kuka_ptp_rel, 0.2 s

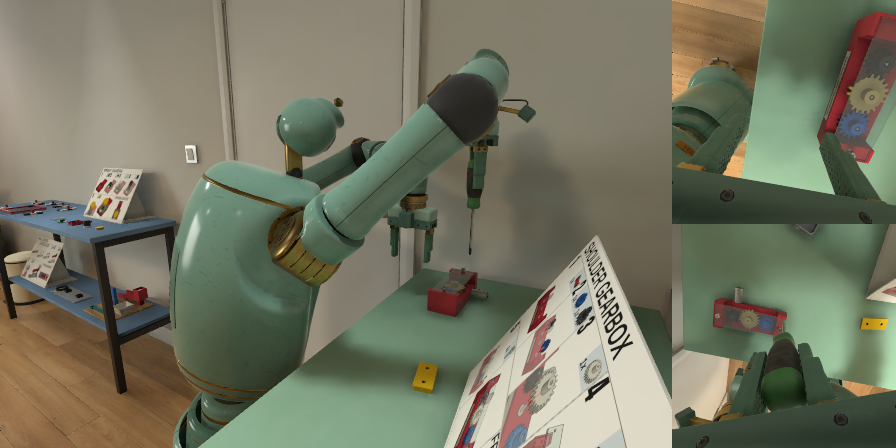R joints 160 31 -109 86 -94 128 -149, 508 -174 308, 0 0 -100, -42 -91 0, 29. L joints 135 8 -98 102 145 -98 -21, 439 -27 116, -2 1 -100, 62 -78 -2, 75. Torso joints 148. Base. Camera 12 -831 399, 27 94 -22, 96 -28 -2

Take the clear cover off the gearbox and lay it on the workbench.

R: PTP_REL {A1 2.00, A2 -2.02, A3 -5.61, A4 -10.35, A5 -2.95, A6 5.79, A7 1.34}
R: GRIP(20.1)
L: PTP_REL {A1 -1.53, A2 -3.73, A3 0.34, A4 -13.58, A5 2.30, A6 -5.26, A7 -6.38}
